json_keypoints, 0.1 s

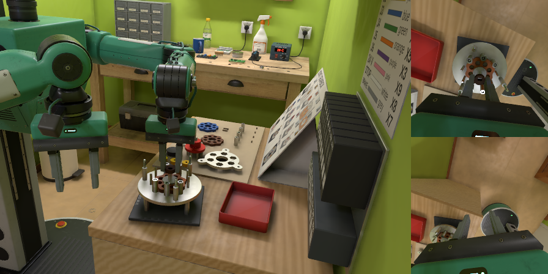R 460 -431 182, 0 0 -100, -88 -48 0, 46. L 556 -198 107, -1 0 -100, -99 -15 1, 24. Camera 766 -878 503, -17 90 -41, 98 21 6
{"right": {"points": [460.3, -431.4, 302.4, 489.3, -415.5, 182.4, 431.3, -447.2, 182.4]}, "left": {"points": [556.4, -198.3, 226.5, 533.9, -201.0, 106.6, 577.3, -194.5, 106.4]}}

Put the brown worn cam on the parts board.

{"right": {"points": [460.2, -431.5, 302.4, 489.2, -415.6, 182.4, 431.2, -447.3, 182.4]}, "left": {"points": [556.4, -198.1, 229.7, 535.9, -200.7, 109.9, 575.6, -194.7, 109.6]}}
